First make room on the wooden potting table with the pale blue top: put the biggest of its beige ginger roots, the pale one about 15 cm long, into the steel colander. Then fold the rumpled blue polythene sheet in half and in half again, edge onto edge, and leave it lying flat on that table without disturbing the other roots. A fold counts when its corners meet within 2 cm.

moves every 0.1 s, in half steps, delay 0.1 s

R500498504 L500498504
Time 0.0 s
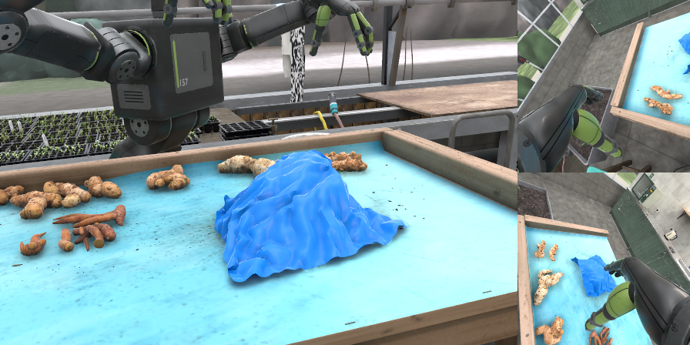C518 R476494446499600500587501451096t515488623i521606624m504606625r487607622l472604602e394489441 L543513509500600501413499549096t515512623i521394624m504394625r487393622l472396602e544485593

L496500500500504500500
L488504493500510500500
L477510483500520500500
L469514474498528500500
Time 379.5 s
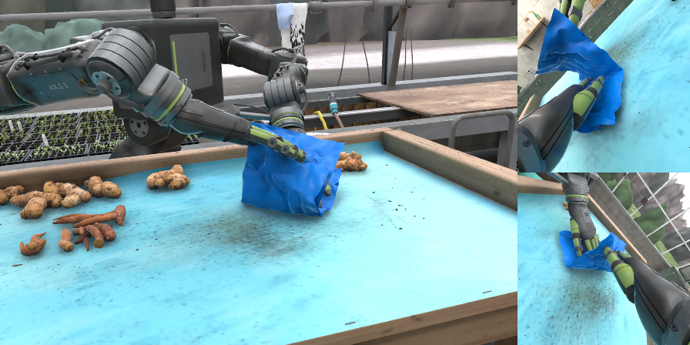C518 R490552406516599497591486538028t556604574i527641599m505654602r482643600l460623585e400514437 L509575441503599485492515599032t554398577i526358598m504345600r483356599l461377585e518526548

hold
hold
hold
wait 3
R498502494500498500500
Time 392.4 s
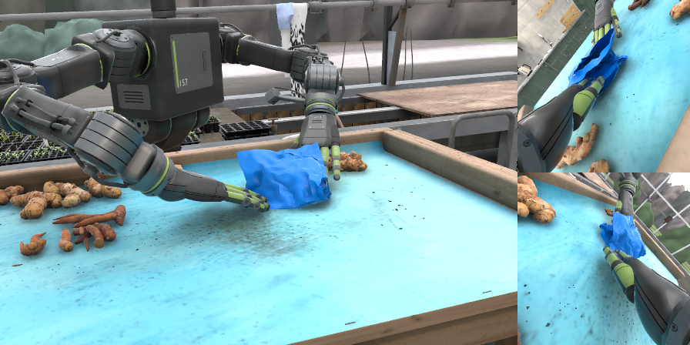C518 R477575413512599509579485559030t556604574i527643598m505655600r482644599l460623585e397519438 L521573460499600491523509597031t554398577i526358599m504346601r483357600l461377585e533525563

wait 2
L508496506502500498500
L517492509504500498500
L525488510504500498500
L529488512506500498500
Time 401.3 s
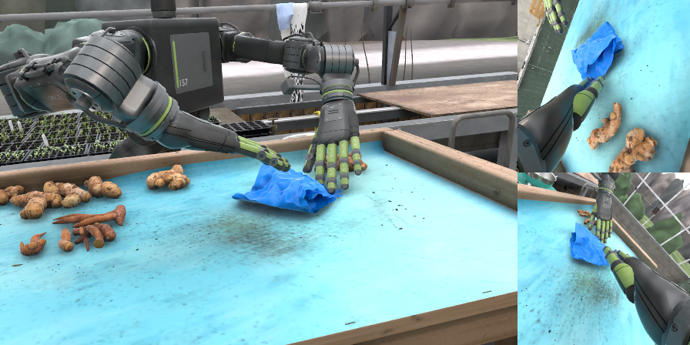C518 R484554400512599507585486551029t556604574i527641599m505654602r482643599l460623585e410516436 L535568461521598506533487593031t554398577i526358598m504345600r483357600l461377585e527517555

R502498502
R506506502500498502500
R512518503
R520530503498498504500
R522538503498498504500
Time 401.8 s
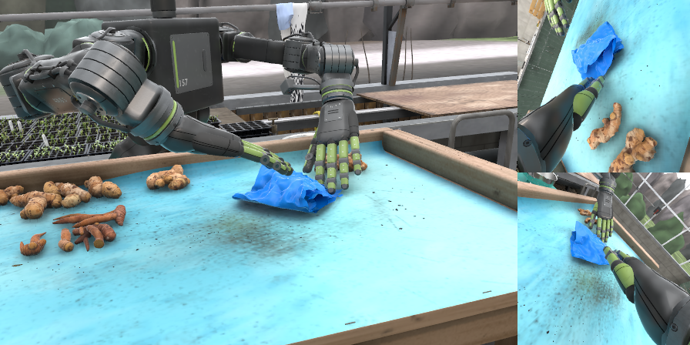C518 R486556400511599507585487551029t556604574i527641599m505654602r482643599l460623585e412517436 L535568461521598506533487593032t554398577i526358598m504345600r483357600l461377585e528517555

R518538505
R510532505498500502500
R506528506
R504528506
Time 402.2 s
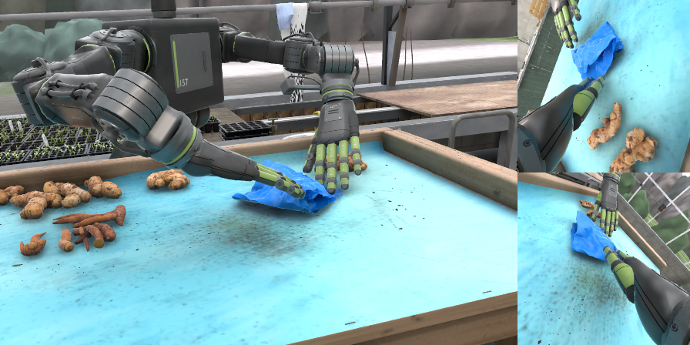C518 R490564400509599506585489552029t556604574i527641599m505654602r482643599l460623585e416520436 L535568461521598506533487593032t554398577i526358598m504345600r483357600l461377585e528517555

R502528506
R502528506
R502524506
R500522506
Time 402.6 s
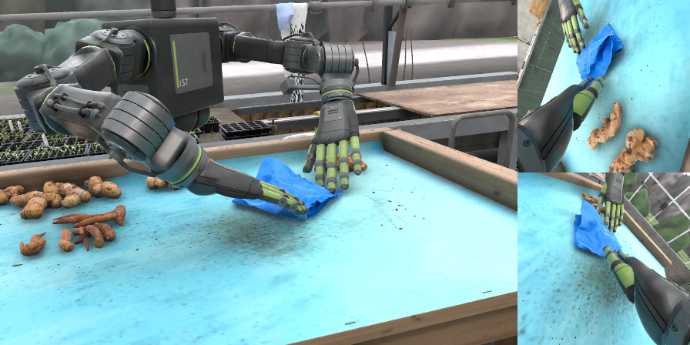C518 R490571401509599506585489552029t556604574i527642599m504654601r482643599l460623585e416522436 L535568461521598506533487593031t554398577i526358598m504345600r483357600l461377585e528517555

hold
R500504504
hold
hold
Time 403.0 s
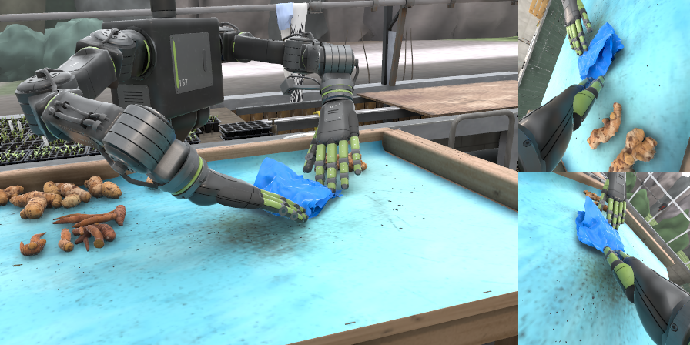C518 R490573401509599506585489552030t556604574i527642598m504655600r482643599l460623585e416523437 L535568461521598506533487593032t554398577i526358598m504345600r483357600l461377585e527517555

hold
R498502504 L502492506
L504484508
R498504502 L507474510502498500500
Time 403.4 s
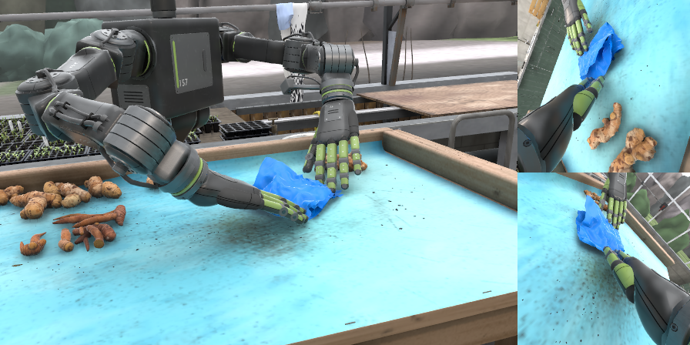C518 R490574401509599506585489552030t556604574i527642598m504655600r482643599l460623585e416523437 L535568462521598506533487593031t554398577i526358598m504345601r483357600l461377585e528517555

R498504502 L511466511500498504500
L521466513500496508500
L529470514499494510500e504476504
Re506496498 L527476512500496508500
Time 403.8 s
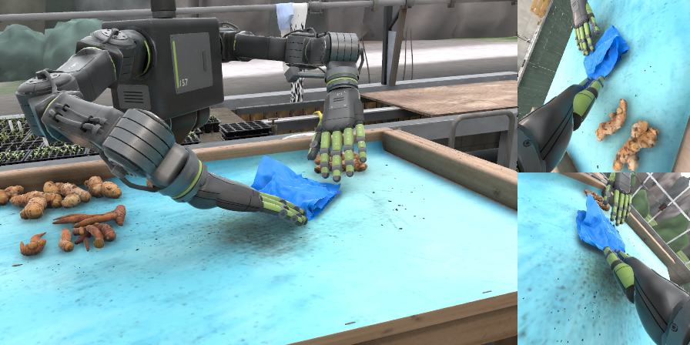C518 R490574401510599506585488552030t556604574i527643598m504655600r482643599l460623585e416524437 L537562463518598507532487594031t554398577i526358599m504346602r483357600l461377585e529514556

Rr500500499 L521482509500496506500
Rr500501498 L510490507
Rr501500500
Rr500499501
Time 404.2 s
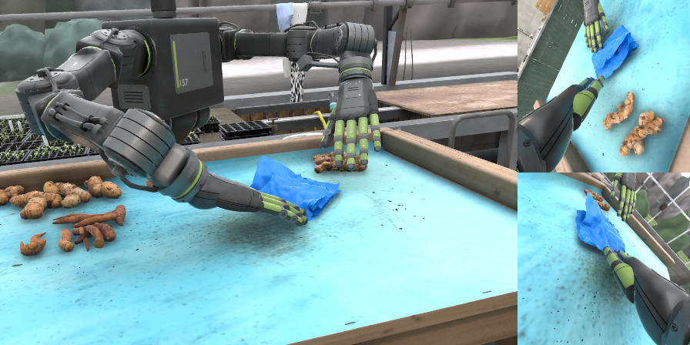C518 R490574401510599506585488552030t556604574i527643598m504655599r482644598l460623585e416523437 L542559465513599507530489595031t554398577i526358599m504346602r483357600l461377585e530511557

hold
L496498502498500500500
R498502504 L488498497496498502500
R498504502r500499502 L481498491494496502500
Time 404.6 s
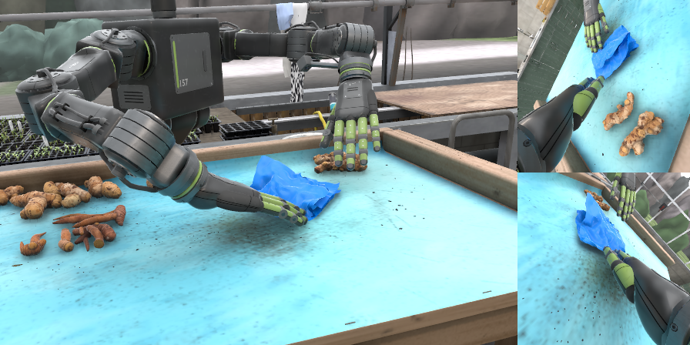C518 R490575401510599506585488552030t556604574i527643598m504655599r483643599l460623585e416523437 L542559465513599507530490595031t554398577i526358599m504346602r483357600l461377585e530511557

R500506502r500498503 L467500480488494503500
R500508502r501498503 L455502473484492505500
Rr501497503 L452504469482492505500
Rr500499501 L452504469484492503500
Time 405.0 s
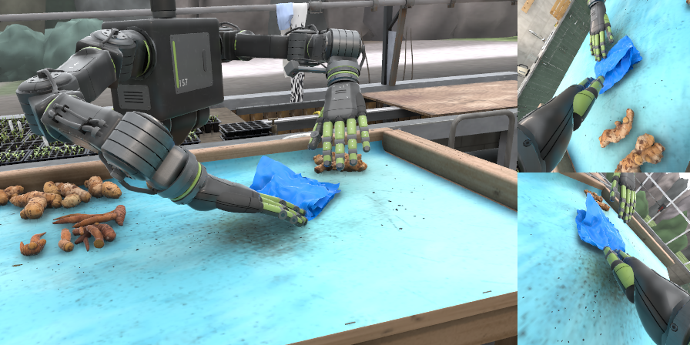C518 R490575401511599507584487552030t556604574i527643597m505656599r483643600l460623585e416523437 L534559459510599498525499597031t554398577i526358599m504346602r483357600l461377585e530513558

Rr500501498 L458510471486494503500
Rr499502497 L463514474490496503500e485510485
L469516474494498502500e477506479
Rr499499501 L471516476494498500500
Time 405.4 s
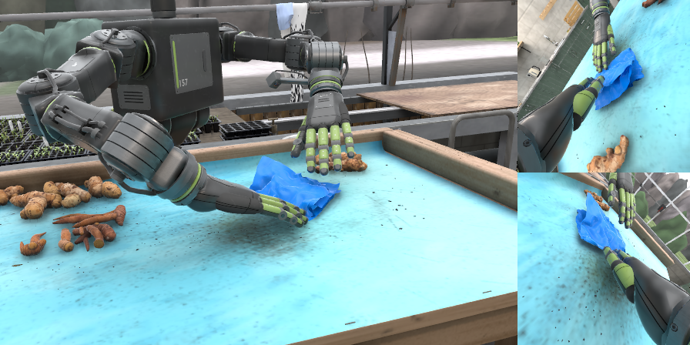C518 R490575401511599507584487552031t556604574i527644597m505656598r483645597l460623585e416524437 L525562452508599490521508597031t554398577i526358599m504346602r483357600l461377585e529516556

Rr500498502 L475520480494498500500
L481522485
Rr501498503 L490522491498500502500
L496524500
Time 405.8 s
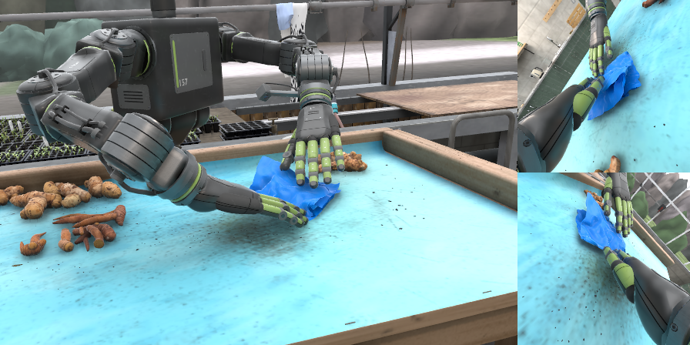C518 R490575401511599507584487552031t556604574i527644597m505656598r482644598l460623585e416523437 L521567447508599487520511597031t554398577i526358599m504346602r483357600l461377585e525518553

Rr502498503 L498526502
Rr502496504 L500524504
Rr502497503 L500520504
Rr501499501 L504516506
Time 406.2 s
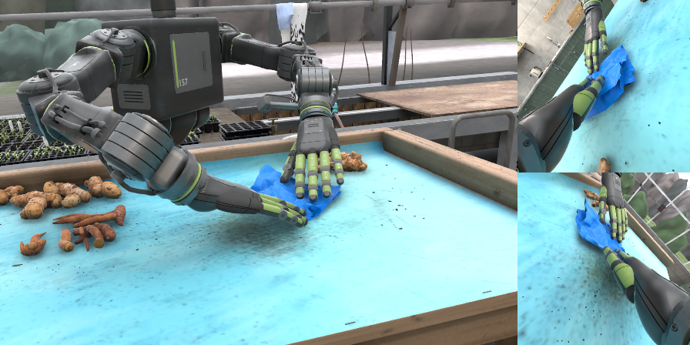C518 R490575401511599507584487552031t556604574i527643597m505656599r483643599l460623585e416523437 L521573447507599486520512597031t554398577i526358599m504346602r483357600l461377585e524522552

Rr501498501 L505510510
Rr500499501 L507506516
Rr500498502 L511502521502500498500
Rr500497503 L513500523
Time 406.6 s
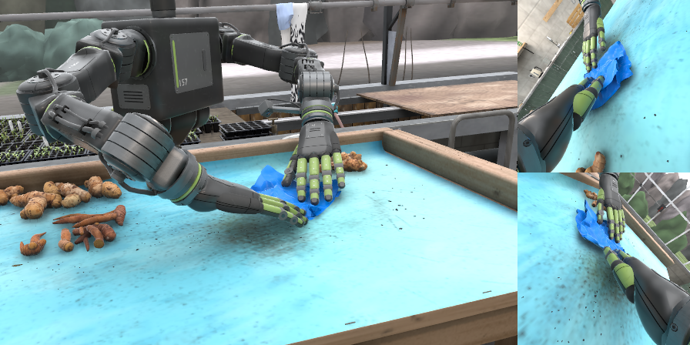C518 R490575401511599507584487552031t556604574i527644597m505656599r483644599l460623585e416523437 L522574449508599486520512597031t554398577i526357597m504346601r483357600l461377585e525523554

Rr500496504 L513498523
Rr500497503 L515498521504498500500
Rr500498503 L515496521
Rr501498503 L513498521504500500500e511488511
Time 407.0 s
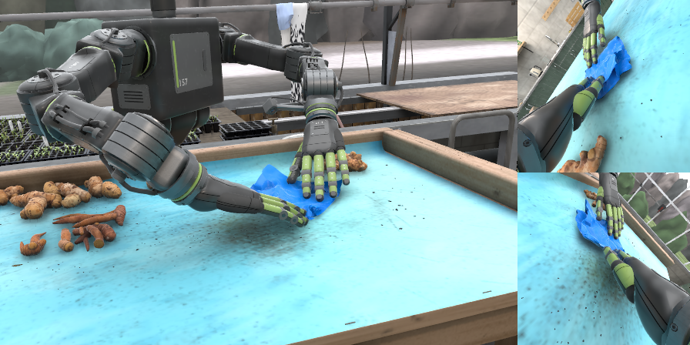C518 R491575401511599507584487552031t556604574i527644597m505656599r482643599l460623585e416523437 L524574453508599487520511597032t554398577i527357597m505345601r483357599l461377585e528523557

L513498523e513490511
Rr501497503 L515498523
Rr501499501 L513498521502500498500
Rr501500500 L511498517
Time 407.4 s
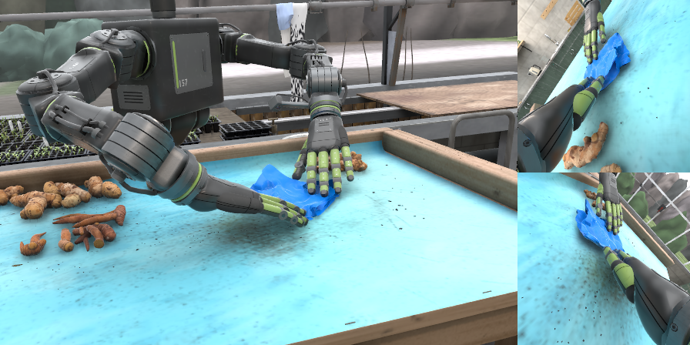C518 R491575401511599507584487552031t556604574i527644597m505656599r483643599l460623585e416524437 L527574457508599488520510597032t554398577i526357597m505344600r483357600l461377585e532522561

Rr501500499 L505498510
Rr501501499 L502498506502498500500
Rr501500499
Rr500498502
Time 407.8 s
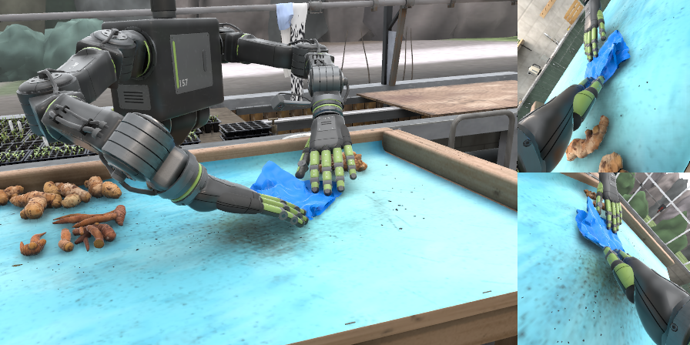C518 R491575401511599507584487552031t556604574i527644596m505656598r483645598l460623585e416524437 L528574459509599489520509598032t554398577i526357597m505345601r483357600l461377585e533521563

Rr499497503
Rr499497504 L502498506502500500500
Rr499498503 L505496510504500498500
Rr499497503 L509496513506500498500
Rr499496504 L511496515506500498500
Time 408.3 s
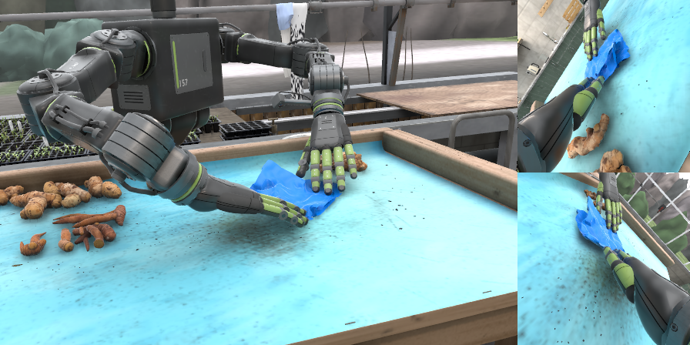C518 R491575401511599507584487552031t556604574i527644596m505656598r483644599l460623585e416524437 L529573460509599491520507598032t554398577i526357598m505345601r483357600l461377585e534521563

L511494515506500498500
Rr499495505 L511494515506500498500
L511494515506500498500
Rr500495505 L511494515506500496500
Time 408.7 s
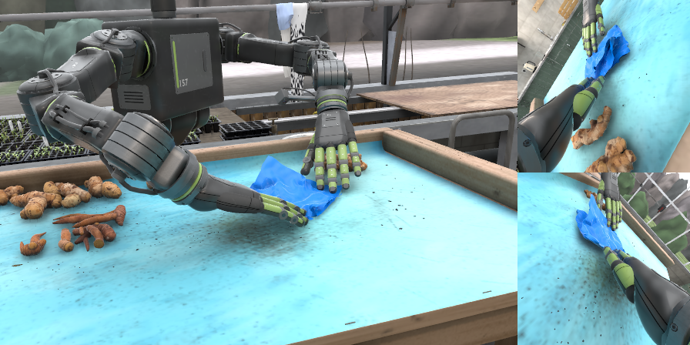C518 R491575401511599507584487552031t556604574i527643597m504656599r482643600l460623585e416524437 L532572463510599495520503598031t554398577i526357598m504345601r483357600l461377585e534520564

L511490515506500496500
L511486513506500498500
L513480511506500498500
L514474509506502498500
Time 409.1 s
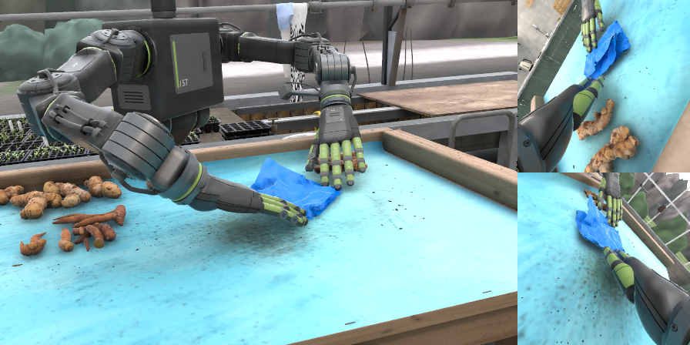C518 R491575401511599507584487552030t556604574i527643597m504656599r483643600l460623585e416524437 L534571465512599499520498598031t554398577i526358599m504346602r483357600l461377585e535518565

Rr501495505 L516470503508504498500
L522468497506504500500
L531466490506504500500
L535466488506506500500
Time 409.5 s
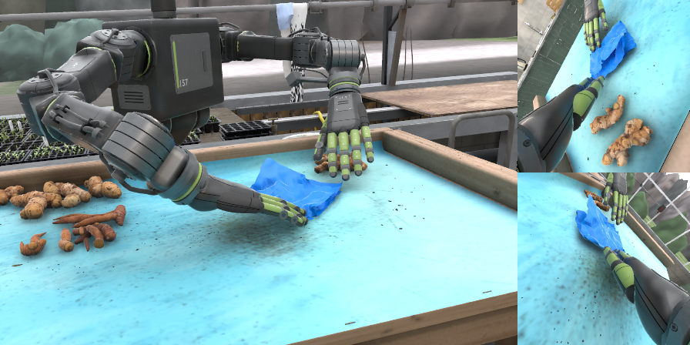C518 R491575401511599507584487552030t556604574i527643597m505656599r483643600l460623585e416524437 L539564465512599503523494597031t554398577i526358599m504346602r483357600l461377585e534514562

L527472490504506500500
Rr500496504 L518478493502504500500
Rr499496504
L502494502
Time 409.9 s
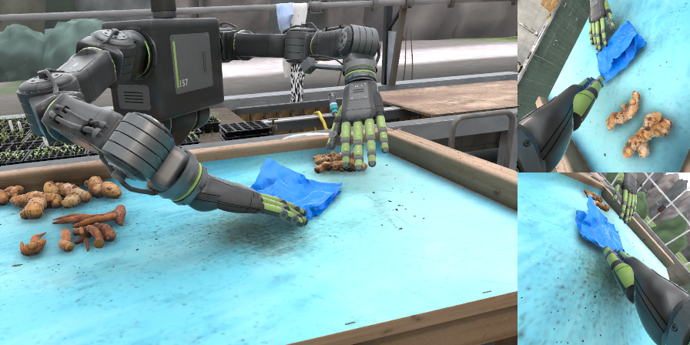C518 R491575401511599507584487552030t556604574i527643597m505656599r483643600l460623585e416524437 L544559463512599506527491596031t554398577i526358599m504346602r483357600l461377585e528512556

L500498502
hold
hold
L490498507500496498500
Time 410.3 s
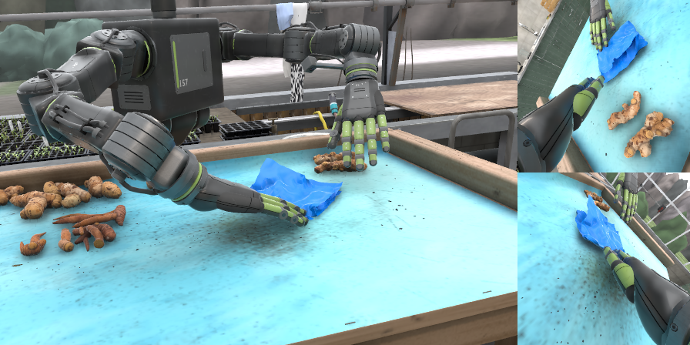C518 R491575401511599507584487552030t556604574i527643597m504656599r483643600l460623585e416524437 L544559463512599506526491596031t554398577i526358599m504346602r483357600l461377585e528511555

L477500513500492498500
L461500518500488496500e526490530
L447500523500484496500e526482532
L440502527500482496500e522480529
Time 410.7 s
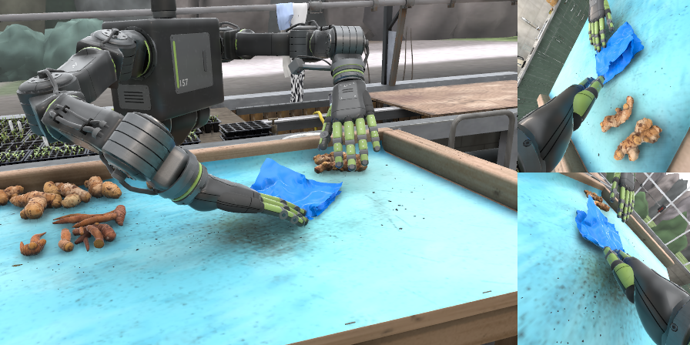C518 R491575401511599507584487552030t556604574i527643597m504656599r483643600l460623585e416524437 L538560465514599507520490598031t554398577i526358599m504346602r483357600l461377585e532510559

Rr500496504 L440504525500480496500e513482519
L447506521500482496500
Rr501497503 L453512517500486498500
L463516512500490498500e498518496
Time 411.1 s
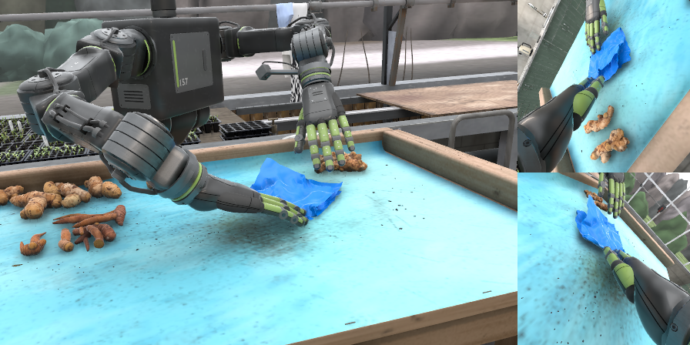C518 R491575401511599507584487552030t556604574i527643597m504656599r483643600l460623585e416523437 L527561470517598510506489599031t554398577i526358599m504346602r483357600l461377585e535506564

L469518508500492498500
L478522505
L488520503
L496520502
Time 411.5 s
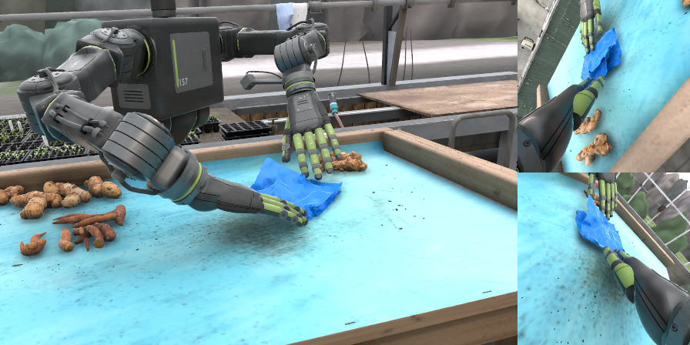C518 R491575401511599507584487552030t556604574i527643597m505656599r483643600l460623585e416523437 L521566471517598510501489599031t554398577i526358599m504346602r483357600l461377585e535509563

Rr500496504 L498516500e494524492
L498510498e494524494
Rr499496504 L496504496e492522492
Rr499497504 L496500494500498498500
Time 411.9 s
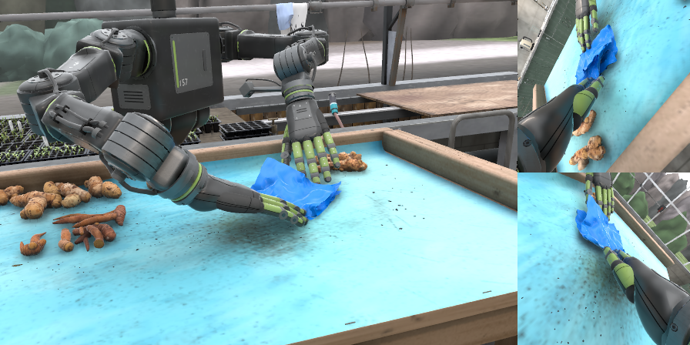C518 R491575401511599507584487552030t556604574i527643597m505656599r483643600l460623585e416524437 L520569470517598510501489599031t554398577i526358599m504346602r483357600l461377585e534513563

Rr499497503 L494502492
L495500490500500500500
Rr500499500 L495500490
Rr500498502 L494500492
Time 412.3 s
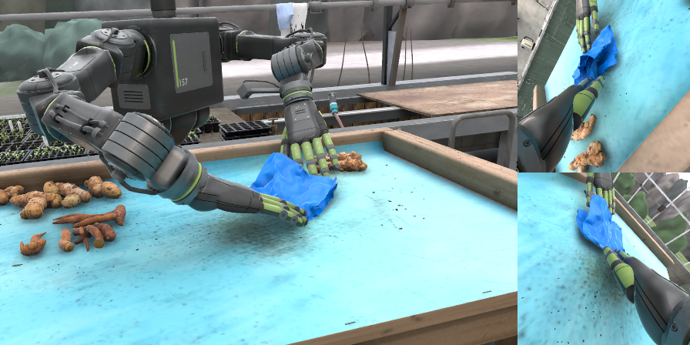C518 R491575401511599507584487552030t556604574i527643597m504656599r482643599l460623585e416524437 L520569468517598510500490599031t554398577i526358599m504346602r483357600l461377585e533515561

L496500494
Rr501497503 L498498496
Rr501497504 L498498500
hold
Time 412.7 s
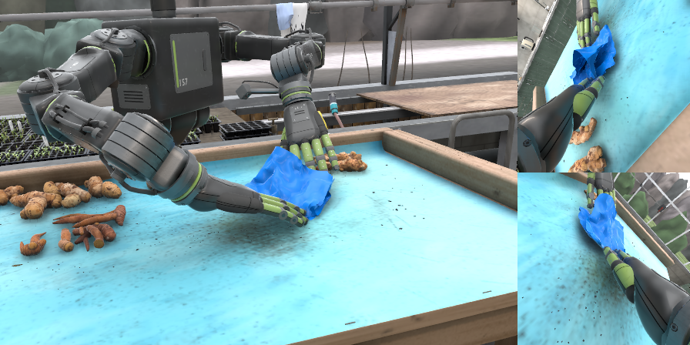C518 R491575401511599507584487552031t556604574i527643597m504656599r483643599l460623585e416524437 L519569466517598510500490599031t554398577i525358599m504346602r483357600l461377585e532515560

hold
Rr500498501
Rr499501498
Rr499502497 L502496506
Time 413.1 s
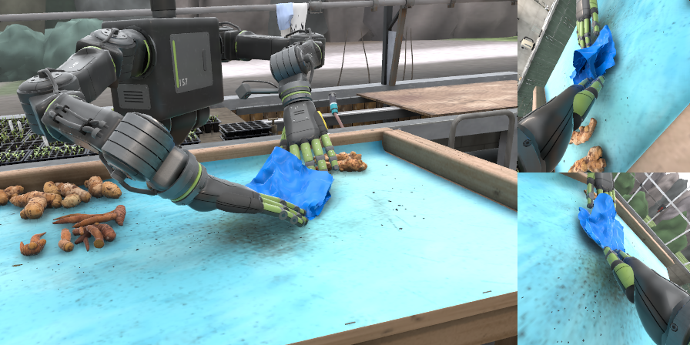C518 R491575401511599507584487552031t556604574i527643597m505656599r483643599l460623585e416524437 L519569466517598510500490599031t554398577i525358599m504346602r483357600l461377585e532515559

Rr499500500 L503494510
Rr500498502 L505490512
L509486515
Rr501497503 L515480519500502502500
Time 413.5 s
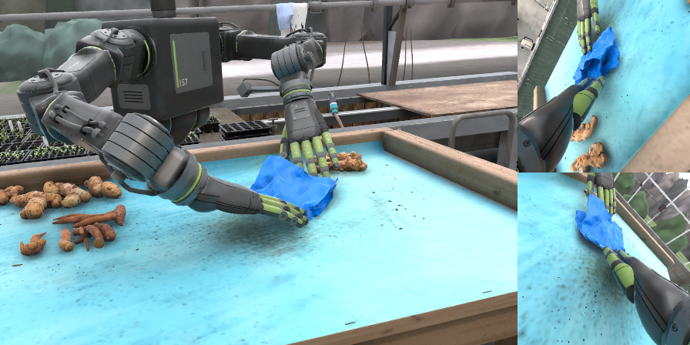C518 R490575401511599507584487552031t556604574i527644596m505656598r482644598l460623585e416524437 L520568468517598510501490599030t554398577i526358599m504346602r483357600l461377585e533514561

Rr501498503 L519478521
L531480516500504502500
L538486506498508502500
Rr501496504 L548492495496510502500
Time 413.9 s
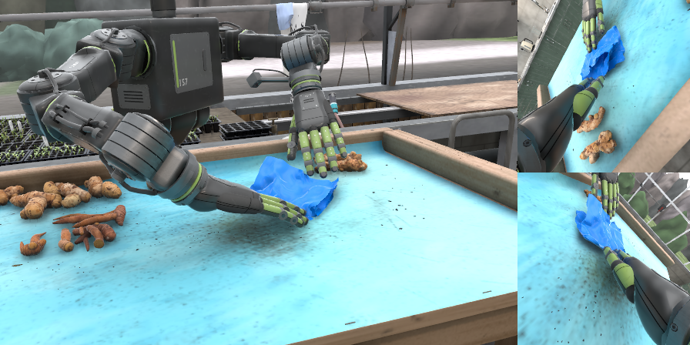C518 R490575401511599507584487552031t556604574i527644597m505656598r483644599l460623585e416523437 L525564471516598509504490599030t554398577i526358599m504346602r483357600l461377585e536513565

L555498487494512502500
Rr501497503 L557500483494512502500
Rr501497503 L553502483494512500500
L539500486494510500500
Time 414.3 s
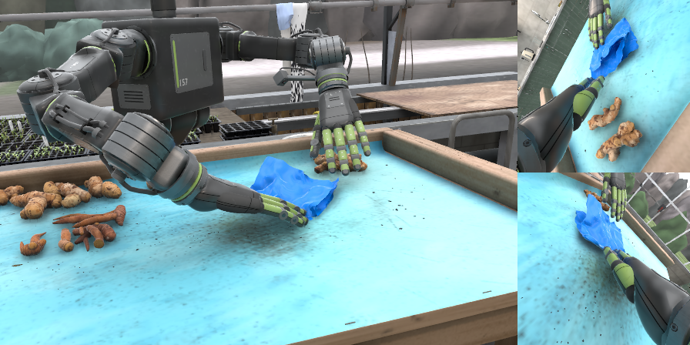C518 R491575401511599507584487552031t556604574i527643597m505656599r483643599l460623585e416523437 L537564468516599504512494599030t554398577i526358599m504346602r483357600l461377585e536515566

L527500492496506500500
Rr501496504
L504498502
Rr500496504
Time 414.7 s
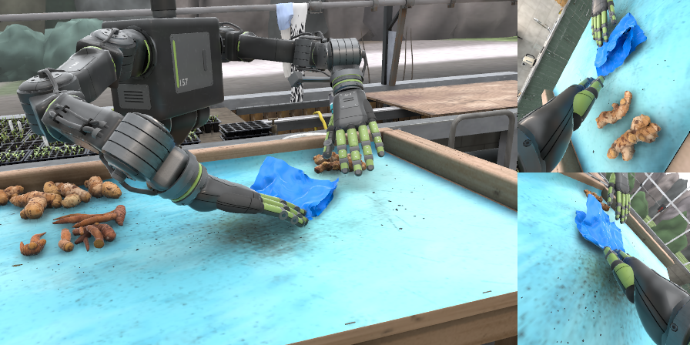C518 R491575401511599507584487552031t556604574i527643597m505656599r483643599l460623585e416523437 L542564466516599501516496599030t554398577i526358599m504346602r483357600l461377585e535517564

hold
Rr500496505 L498498502
L490496505
Rr500496504 L477496509e506490506
Rr500501499 L465494512
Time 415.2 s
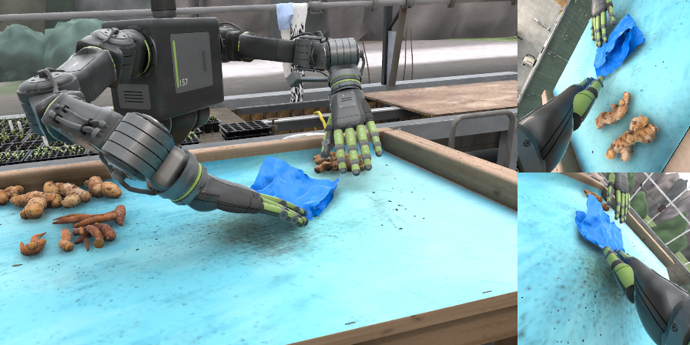C518 R491575401511599507584487552031t556604574i527643597m505656599r483643600l460623585e416523437 L540564466516599501516496599030t554398577i526358599m504346602r483357600l461377585e535517564

Rr500502497 L459496514
Rr500502497 L465504510
Rr500502497 L477520509
Rr500502497 L488524505
